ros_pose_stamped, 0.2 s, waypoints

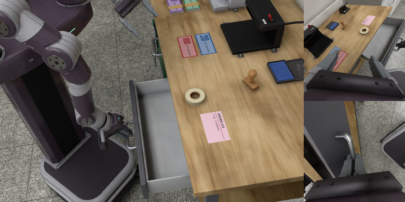R 357 36 731, 28 46 -84, -59 -61 -53, 12. L 237 344 1002, 79 4 -62, -25 -89 -38, 94. Camera 964 -440 1771, -46 48 -75, 79 61 -9
right_pose: {position: {x: 0.3573, y: 0.0356, z: 0.7306}, orientation: {x: -0.895, y: 0.347, z: -0.050, w: 0.277}}
right_gripper: {position: 0.0119}
left_pose: {position: {x: 0.2371, y: 0.3437, z: 1.0017}, orientation: {x: -0.876, y: 0.202, z: -0.422, w: 0.119}}
left_gripper: {position: 0.0940}

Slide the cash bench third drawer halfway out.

right_pose: {position: {x: 0.3542, y: 0.0343, z: 0.7280}, orientation: {x: -0.893, y: 0.355, z: -0.042, w: 0.273}}
right_gripper: {position: 0.0358}
left_pose: {position: {x: 0.2375, y: 0.3439, z: 1.0014}, orientation: {x: -0.876, y: 0.202, z: -0.422, w: 0.119}}
